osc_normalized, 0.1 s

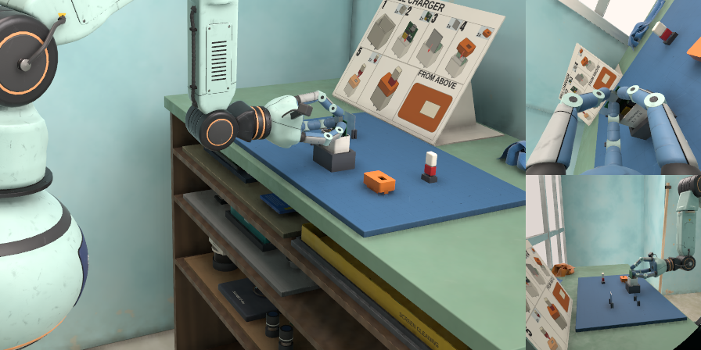R 573 210 105, 99 9 -9, -9 0 -100, 13, tips 0 -14 147, 13 8 146, -13 8 147. Base. Camera -88 -1069 545, 35 86 -36, 93 -37 2

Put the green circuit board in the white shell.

[0.000, 0.000, 0.000, 0.000, 0.000, 0.000, 1.00, 0.000, -0.012, 0.013, 0.031, 0.013, 0.019, -0.019, 0.012, 0.013, 0.000, 0.000, 0.000]
